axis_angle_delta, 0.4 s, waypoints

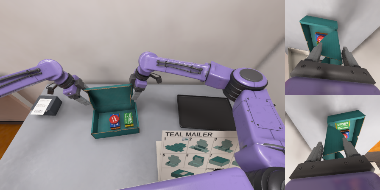R 544 -31 212, 4 34 -94, -100 2 -3, 65. L 549 211 211, 2 -34 -94, 100 -3 3, 65. Base. Head -9 53. Camera 123 -12 740, 60 -9 -80, -16 -99 0

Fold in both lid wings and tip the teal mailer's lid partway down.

right position: -2.6 0.0 -1.0; rotation: -0.01 -1.00 0.00 5.7; gripper: 5.6
left position: -2.5 0.2 -1.0; rotation: -0.02 -1.00 0.05 5.6; gripper: 5.6
base: 0.0 0.0 0.0
